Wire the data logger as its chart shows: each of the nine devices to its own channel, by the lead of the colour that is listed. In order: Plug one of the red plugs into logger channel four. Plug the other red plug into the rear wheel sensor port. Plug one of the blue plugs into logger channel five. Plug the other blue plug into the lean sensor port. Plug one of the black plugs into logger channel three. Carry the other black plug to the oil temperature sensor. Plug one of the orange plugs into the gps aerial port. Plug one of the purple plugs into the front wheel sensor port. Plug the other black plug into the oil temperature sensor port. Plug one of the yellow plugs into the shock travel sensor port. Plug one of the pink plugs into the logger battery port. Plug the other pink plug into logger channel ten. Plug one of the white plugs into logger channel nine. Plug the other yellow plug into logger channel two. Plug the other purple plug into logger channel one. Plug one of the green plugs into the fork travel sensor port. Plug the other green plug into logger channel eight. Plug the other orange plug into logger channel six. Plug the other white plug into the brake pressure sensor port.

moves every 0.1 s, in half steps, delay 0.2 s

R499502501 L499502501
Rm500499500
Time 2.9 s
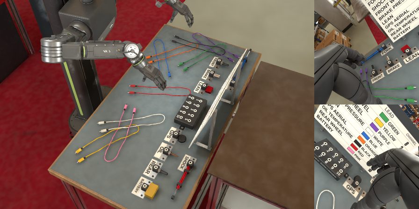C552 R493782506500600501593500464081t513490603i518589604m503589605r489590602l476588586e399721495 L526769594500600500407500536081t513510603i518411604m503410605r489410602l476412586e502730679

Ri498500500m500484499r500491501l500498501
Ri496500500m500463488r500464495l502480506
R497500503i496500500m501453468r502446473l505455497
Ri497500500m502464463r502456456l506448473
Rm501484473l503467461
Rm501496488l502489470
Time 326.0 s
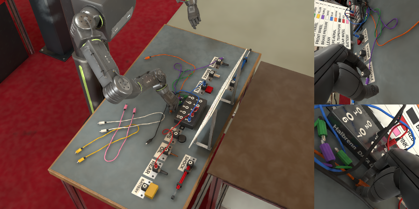C552 R512842515492598484588499453002t513528605i514549606m505537556r492535550l482534545e457762480 L549809639534594496511500599012t512478605i513443605m505463562r492466555l482467550e494727705

R492510497470490516500e592442547
R493510499475494514500e605430562
R494508494479498510500e590434562
R494508492486502506500
R493508490493502504500
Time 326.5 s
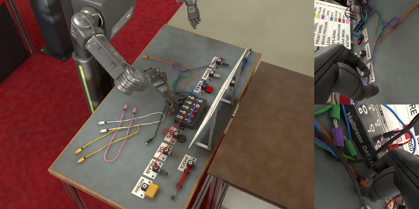C552 R511842514486592464592500462002t513529604i513550606m505537556r492535550l482534545e470754487 L549809639534594496511500599012t512478605i513443605m505463562r492466555l482467550e494726705

hold
hold
hold
hold
hold
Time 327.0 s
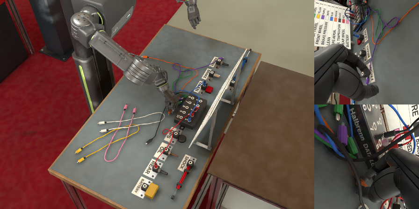C552 R511842513483590459592500461002t513528604i513549606m505537556r492535550l482534545e477749492 L549809639534594496511500599012t512478605i513443605m505463562r492466555l482467550e494726705

hold
hold
hold
hold
hold
hold
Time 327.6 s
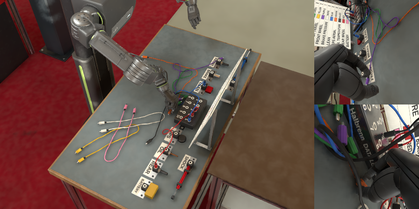C552 R511842513483589459592500461002t513528604i513549606m505537556r492535550l482534545e477749492 L549809639534594496511500599012t512478605i513443605m505463562r492466555l482467550e494726705

hold
hold
hold
hold
hold
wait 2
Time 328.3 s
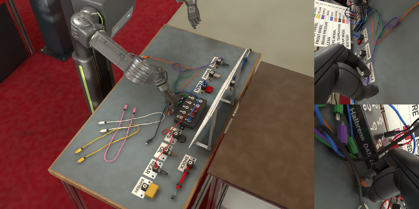C552 R511842513483589459592500461002t513528604i513549606m505537556r492535550l482534545e477749492 L549809639534594496511500599012t512478605i513443605m505463562r492466555l482467550e494726705

hold
hold
hold
hold
hold
hold
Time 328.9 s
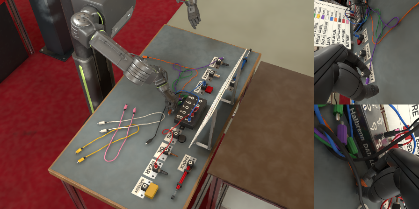C552 R511842513483589459592500461002t513528605i513549606m505537556r492535550l482534545e477749492 L549809639534594496511500599012t512478605i513443605m505463562r492466555l482467550e494726705

hold
hold
hold
hold
hold
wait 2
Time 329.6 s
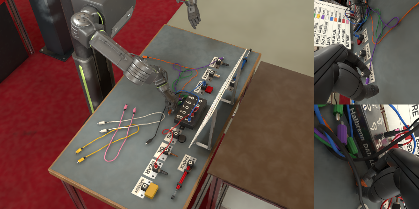C552 R511842513483589459592500461002t513528605i513549606m505537556r492535550l482534545e477749492 L549809639534594496511500599012t512478605i513443605m505463562r492466555l482467550e494726705

hold
hold
hold
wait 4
R496506496
R493500490
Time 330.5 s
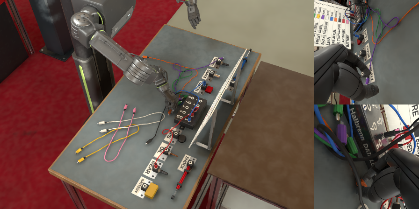C552 R511842513483589459592500461002t513528605i513549606m505537556r492535550l482534545e477749492 L549809639534594496511500599012t512478605i513443605m505463562r492466555l482467550e494726705

R490490484503500500500
R484474473508500497500e482462465
R480458463516500493500
R479454453524502490500
R479456448534504486500e401460409
R482460448538508485500e380478408
